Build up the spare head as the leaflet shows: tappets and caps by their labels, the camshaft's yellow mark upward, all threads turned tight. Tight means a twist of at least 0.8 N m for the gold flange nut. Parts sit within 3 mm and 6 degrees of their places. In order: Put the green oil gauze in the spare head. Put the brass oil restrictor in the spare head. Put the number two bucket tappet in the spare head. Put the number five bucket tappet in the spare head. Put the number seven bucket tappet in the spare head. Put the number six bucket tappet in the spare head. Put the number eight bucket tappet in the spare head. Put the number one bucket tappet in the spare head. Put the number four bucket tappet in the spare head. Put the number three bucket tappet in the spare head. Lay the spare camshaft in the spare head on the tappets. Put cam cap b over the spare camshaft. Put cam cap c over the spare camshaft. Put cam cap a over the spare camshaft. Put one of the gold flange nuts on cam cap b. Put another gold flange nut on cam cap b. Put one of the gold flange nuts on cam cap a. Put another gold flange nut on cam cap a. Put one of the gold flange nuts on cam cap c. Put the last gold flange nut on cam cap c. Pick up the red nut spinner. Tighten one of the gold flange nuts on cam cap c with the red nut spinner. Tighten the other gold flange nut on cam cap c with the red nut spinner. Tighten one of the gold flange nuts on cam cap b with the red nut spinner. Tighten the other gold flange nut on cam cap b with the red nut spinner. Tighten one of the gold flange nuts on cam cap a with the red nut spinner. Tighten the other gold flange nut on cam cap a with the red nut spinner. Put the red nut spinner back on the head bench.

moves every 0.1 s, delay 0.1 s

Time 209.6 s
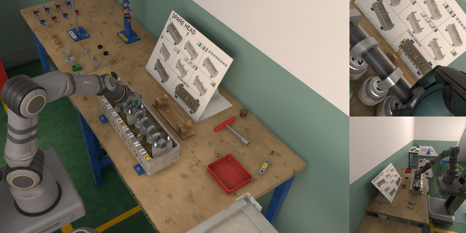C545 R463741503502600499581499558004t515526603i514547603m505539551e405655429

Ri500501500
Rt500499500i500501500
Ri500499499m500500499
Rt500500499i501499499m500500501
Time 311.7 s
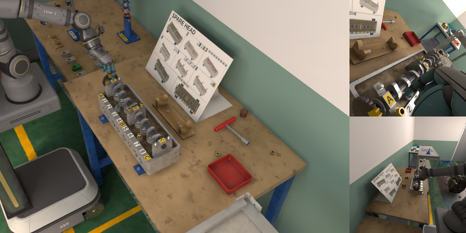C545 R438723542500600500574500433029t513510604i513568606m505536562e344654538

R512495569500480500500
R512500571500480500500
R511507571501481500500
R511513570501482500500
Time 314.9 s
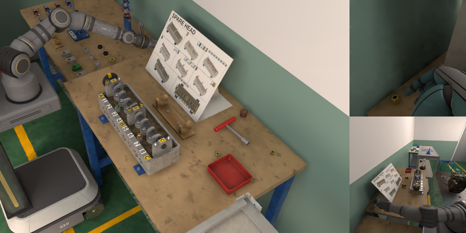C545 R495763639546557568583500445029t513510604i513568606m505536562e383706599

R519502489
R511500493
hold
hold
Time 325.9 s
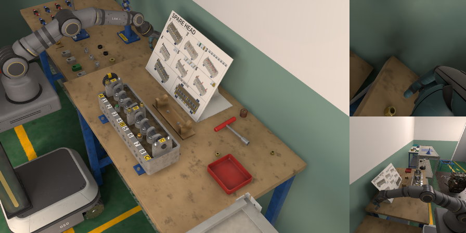C545 R482762633500600500594500534020t513516605i513562605m505537562e396694578

R500516499t501506499i501494499m500500499
Rt500502500i500497500m500500501
Rt500502500i500497500m500500501
R500500500t500505499i500495499m500500499
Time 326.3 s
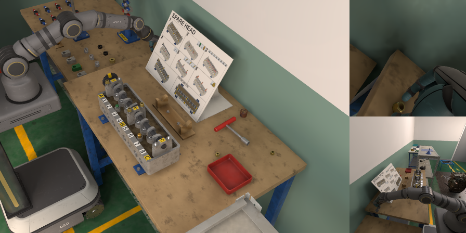C545 R482767633500600500595500533012t513522604i513556605m505537562e397697579

Rt499500500i499500500m499500500
Rt500504499i500497499m500500499
Rt500500501i500500501m500500501
Rt500503501i500497501
Rt500503501
Rt500505500i500495500
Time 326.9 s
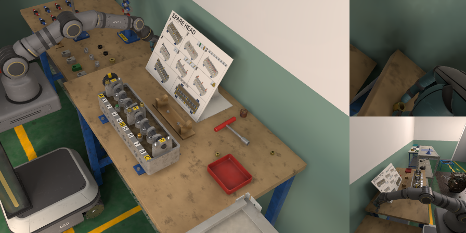C545 R482767633500600500595500533007t513525605i513553606m505537562e397697580

Rt500506500i501494500
Rt500506500i501494500
Rt500504499i501496499
Rt501508497i501492497m500500497
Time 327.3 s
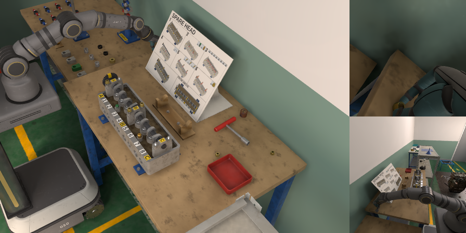C545 R482767633500600500595500533003t513528606i513550607m505537563e397697580

hold
Rt500511497i501490497
Rm500500497
hold
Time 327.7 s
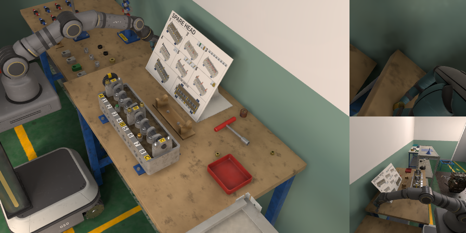C545 R482767633500600500595500533002t513529605i513550606m505537560e397697580

hold
Rt502510497m500500497
hold
Rt502511497i502488496
Rt501513496i502486495m500500498
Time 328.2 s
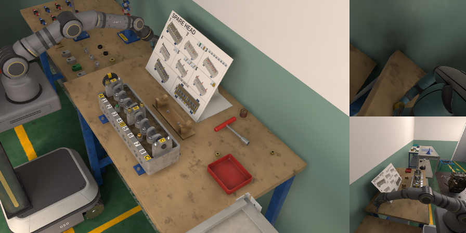C545 R482767633500600500595500533002t513529605i513550606m505537556e397697580

Rt501514496m500500498
hold
R500498499m500501498
R497490497500499500500
R492482493500498500500
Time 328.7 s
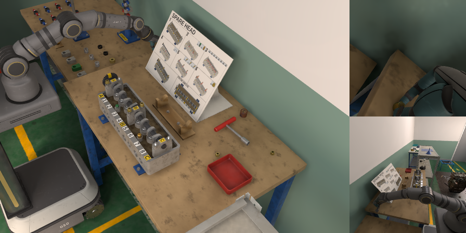C545 R482767633500600500595500533002t513529605i513549606m505538553e396696579

R480473484500495500500
R467469474500491500500e481443469
R456467465500489501500
R449467461500487501500
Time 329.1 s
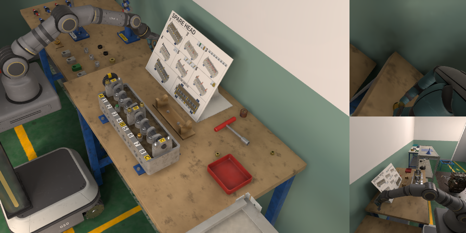C545 R478761629501600500593500537002t513529605i513549606m505538553e393687575

R448466458500486501500
R451466455500484501500
R458465451500482501500
R465466446499479501500
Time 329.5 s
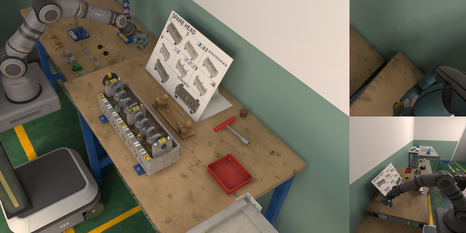C545 R462750617500600501587499549002t513529605i513549606m505538553e383668561

R475467443499477501500
R484468441499475500500
R491469441500474500500
R494469441500474500500
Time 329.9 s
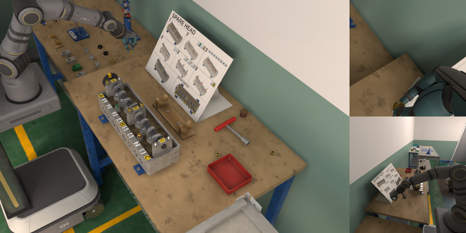C545 R452739598500600499571500570002t513529605i513549606m505538553e372661540

R496469441501474501500
R497469441501474501500e493508459
R497469441501474501500
R497470440501474500500
